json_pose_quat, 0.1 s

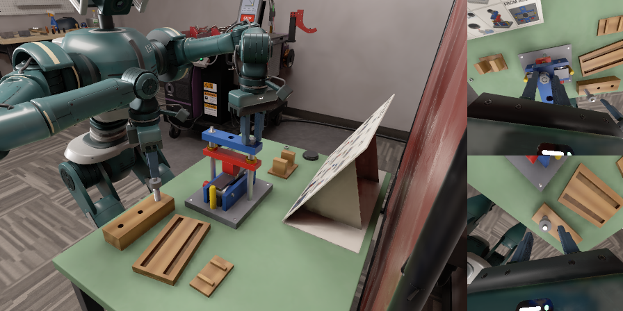R 327 -157 144, 0 1 -100, 82 -58 -1, 50. L 516 2 211, 0 0 -100, -41 -91 0, 27. Base. Camera 827 -572 522, -47 74 -49, 84 54 1
{"right": {"position": [0.327, -0.157, 0.144], "rotation": [0.004, -0.888, -0.461, -0.001], "gripper": 0.050}, "left": {"position": [0.516, 0.002, 0.211], "rotation": [0.001, 0.978, -0.207, 0.001], "gripper": 0.027}, "base": [0.000, 0.000, 0.000]}

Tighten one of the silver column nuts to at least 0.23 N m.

{"left": {"position": [0.517, 0.002, 0.212], "rotation": [0.001, 0.979, -0.205, 0.001]}}
